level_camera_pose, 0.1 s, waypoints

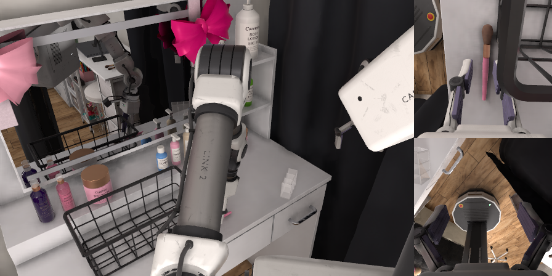R 400 544 783, 0 100 0, 99 0 -16, 96. L 0 709 703, -22 96 -16, -58 0 81, 30. Camera 743, -1 54 84, 100 3 0
R600636446500600500599500484096 L500677426478596484442500581030

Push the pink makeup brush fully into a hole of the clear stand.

hold
